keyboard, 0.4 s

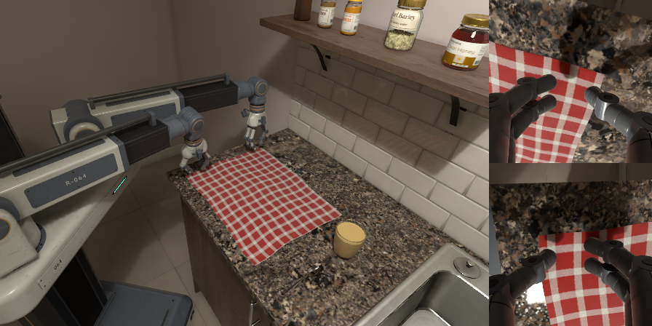R -167 699 872, -5 97 25, 82 -10 56, 27, tips 0 -23 145, 12 22 146, -12 22 146. L 67 701 1036, 3 99 -11, 72 5 70, 28, tips 0 23 145, 12 -22 146, -12 -22 146. Camera 744, 1 61 79, 100 -2 0

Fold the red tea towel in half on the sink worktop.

R> a1 f23 w1 L> d1 f24
